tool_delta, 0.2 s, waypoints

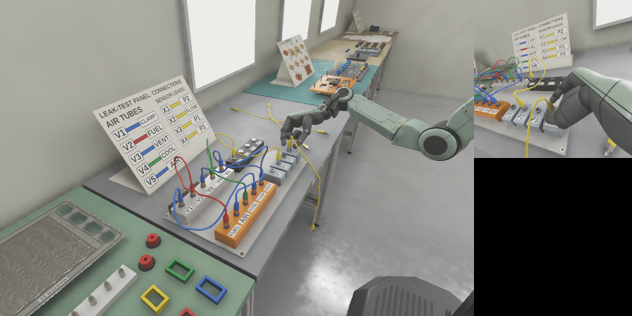R 189 484 839, -40 63 -67, -86 0 52, 12, tips 20 34 149, 21 78 151, 8 53 87, -14 48 79. Base. Camera 1410, -1 55 84, 100 2 0

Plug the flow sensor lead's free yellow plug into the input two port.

R514493454500500500501t500500500i500501499m500500501r500500500 B501500500
